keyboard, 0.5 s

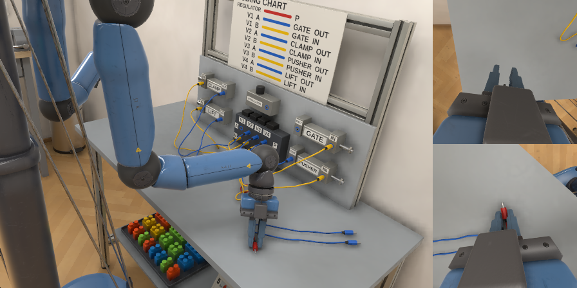R 157 686 739, -2 94 -35, -100 0 5, 14. L -307 574 1355, 30 94 17, 48 0 -88, 25. Base. Camera 702, 4 48 88, 100 -8 0

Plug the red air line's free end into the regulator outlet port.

R> r13 w1 x13
